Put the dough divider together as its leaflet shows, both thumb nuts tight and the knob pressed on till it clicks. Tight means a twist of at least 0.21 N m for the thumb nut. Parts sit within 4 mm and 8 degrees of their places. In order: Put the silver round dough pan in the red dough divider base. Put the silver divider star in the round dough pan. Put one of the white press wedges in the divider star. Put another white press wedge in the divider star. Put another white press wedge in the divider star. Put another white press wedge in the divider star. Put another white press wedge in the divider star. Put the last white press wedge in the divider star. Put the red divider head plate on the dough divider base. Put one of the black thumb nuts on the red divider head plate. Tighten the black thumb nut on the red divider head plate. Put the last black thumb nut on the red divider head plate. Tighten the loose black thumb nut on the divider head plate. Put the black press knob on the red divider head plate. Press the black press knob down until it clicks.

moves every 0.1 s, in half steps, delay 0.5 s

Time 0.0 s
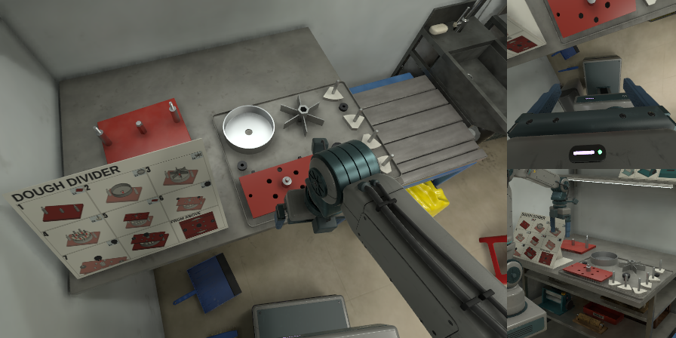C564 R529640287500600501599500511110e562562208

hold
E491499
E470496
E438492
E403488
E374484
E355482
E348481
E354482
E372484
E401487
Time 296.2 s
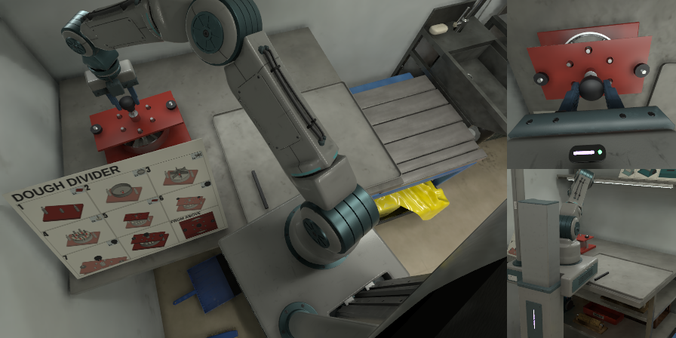C564 R413665378500600500592499540041e489576348

R500502500
R500504500
R500506500
R502506501
R500504503
R499504502
hold
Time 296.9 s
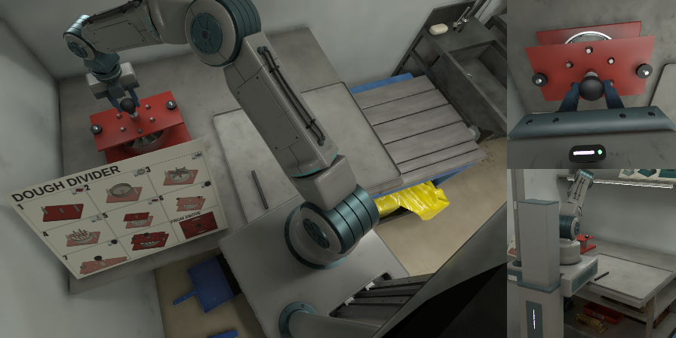C564 R413666378500600500592500540041e489576348

hold
hold
R501502498
R501504498
R500504500
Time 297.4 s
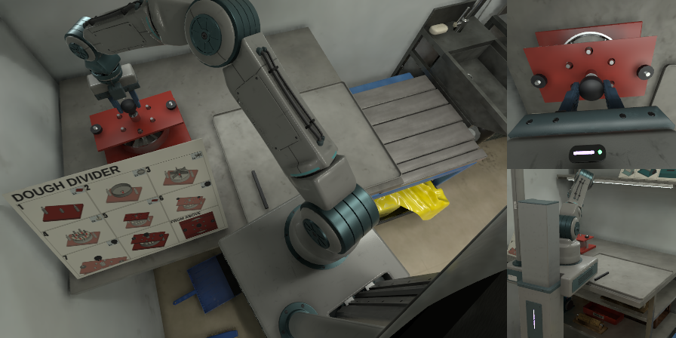C564 R412667378500600500592500540041e489577348

hold
R500502500
hold
R500500500
hold
hold
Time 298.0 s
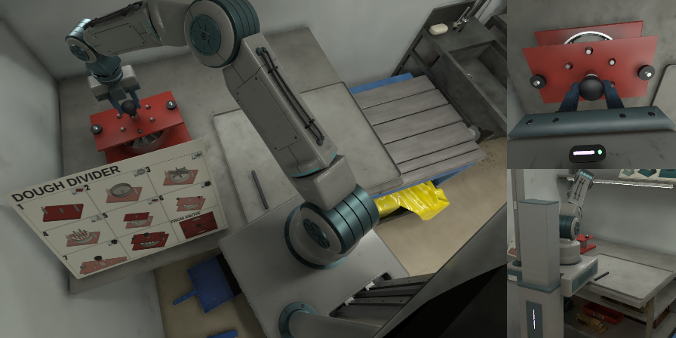C564 R412668378500600500592499540041e489577348

R500502500
R500504500
hold
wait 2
R500500500
R502502501
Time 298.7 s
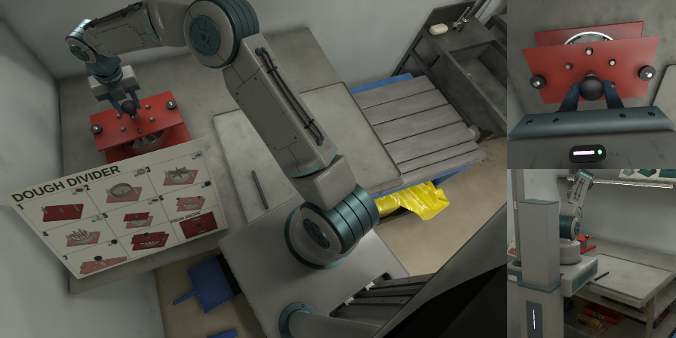C564 R412669378500600500592499540041e489578348

hold
hold
hold
R500502500
R500504500
hold
hold
R501504498
R501506498
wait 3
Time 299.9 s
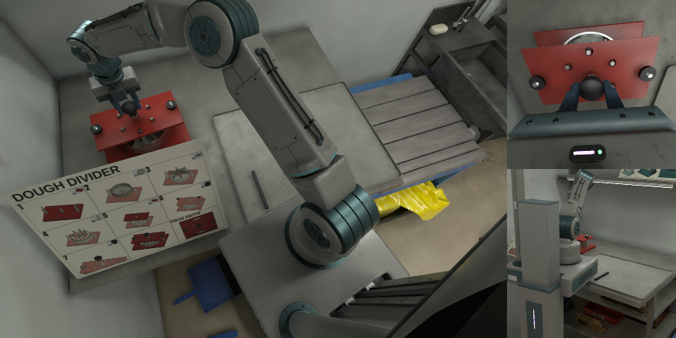C564 R412670378500600500592500540041e488578348

R501508498
hold
hold
R501510498
R501512498
hold
hold
hold
R501510498
hold
R501508498
R500506500
R500504500
R500502500
R500500500
hold
R500498500
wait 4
R500496500
hold
hold
R500498500
R500500500500500500524
hold
hold
hold
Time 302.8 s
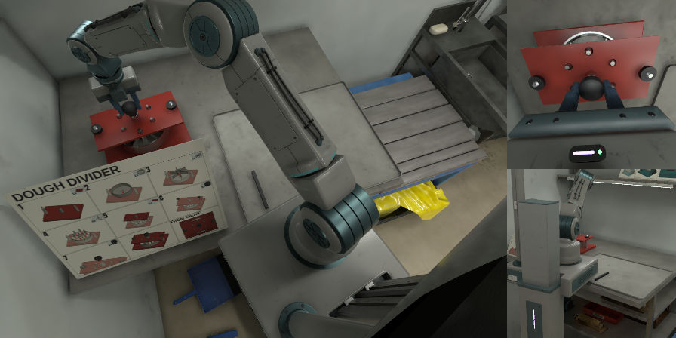C564 R412670378500600500592499540041e488578348

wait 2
R500490500500500500503
R499478502500500500510
R500464500
R501458498500500500504
R501458498
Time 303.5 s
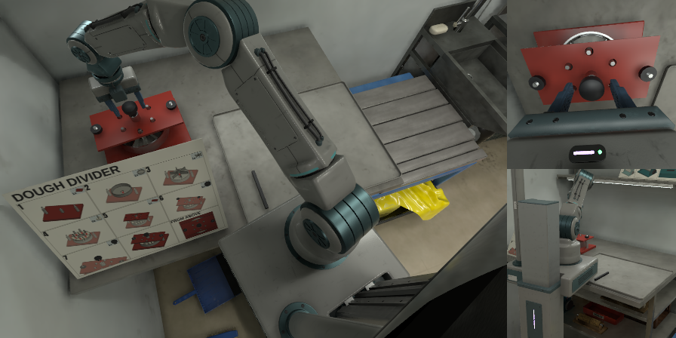C564 R412670378500600500592499540065e488578348

R502466501
R502478501
R500484503
hold
hold
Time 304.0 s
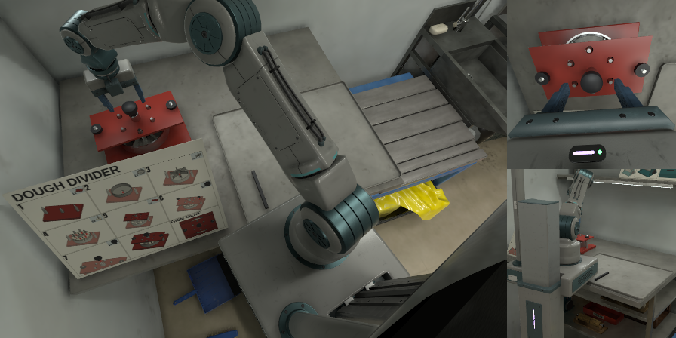C564 R412662378500600501592500540079e489575347

hold
R520500503500500500504
R544498505500500500508
R571494508
R586494509499500502504
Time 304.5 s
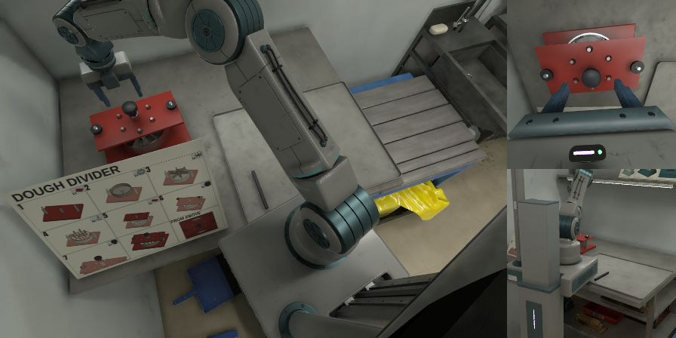C564 R412658378500600500592500540079e490573346

R594494510e573452502
R598494512500500500504e571456498
R596494511e568460493
R592496511500500500504
R591498508
R591502508498500499504
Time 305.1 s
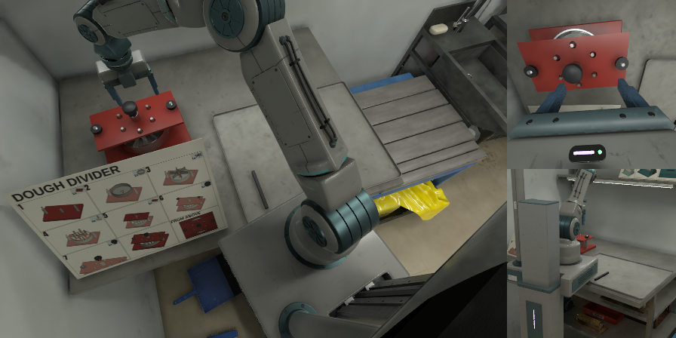C564 R427657380500600500592500540091e503563346

R593500509
R593498509498500499504
R597496510
R594498510501500498503
R583498509
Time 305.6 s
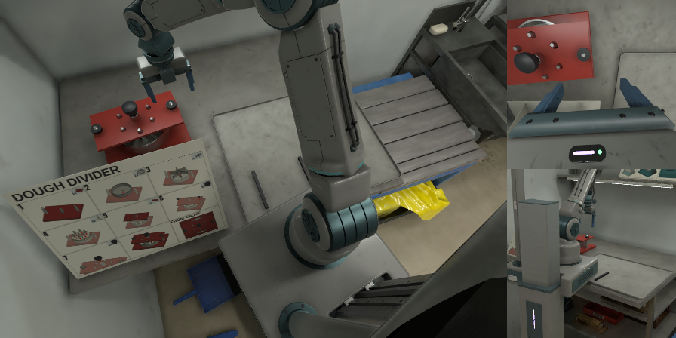C564 R451656382499600501592500540103e519554343

R567498507
R546498504
R530498503
R514500501
R506500502
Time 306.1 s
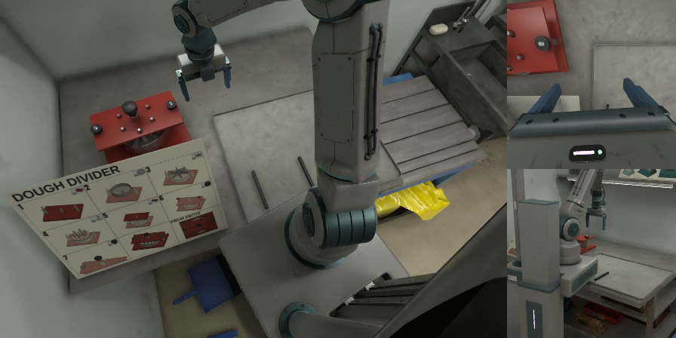C564 R473656384500600500592500540110e530548338

hold
hold
hold
hold
hold
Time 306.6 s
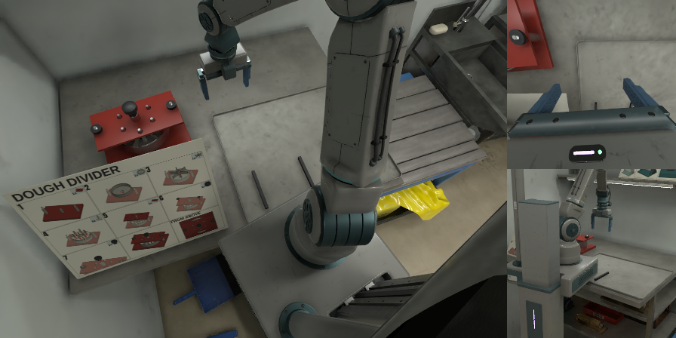C564 R484656385500600501592500540110e535546335

hold
hold
hold
hold
hold
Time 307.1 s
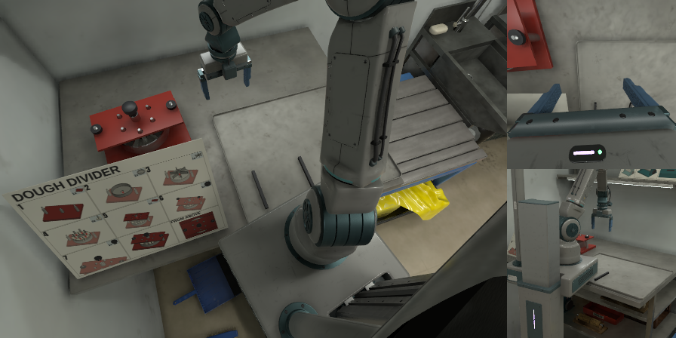C564 R484656385500600501592499540110e535546335

hold
hold
hold
hold
hold
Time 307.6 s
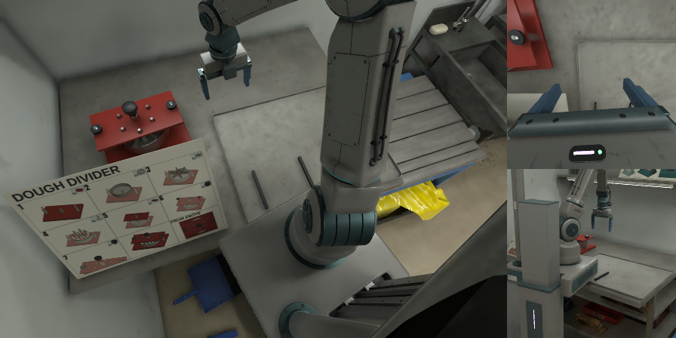C564 R484656385500600501592499540110e535546335

done
